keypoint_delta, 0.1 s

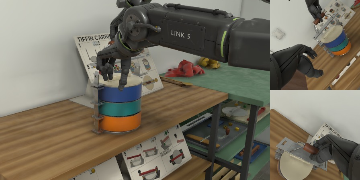R -44 147 938, 1 100 -3, -64 3 77, 9, tips 12 28 104, 20 49 106, 5 50 104, -8 34 54, -18 33 49. L -44 200 718, -12 98 15, 59 19 -79, 46, tips 13 -10 105, 20 -69 105, 6 -69 105, -8 -34 56, -18 -33 50. Base. Camera 414, 1 29 96, 100 -3 0

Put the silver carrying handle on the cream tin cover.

R501501502495501501501501494t500502499i500498499m500499500r500500500l500500500 L500500500t500500500i500500500l500500500 B500500500
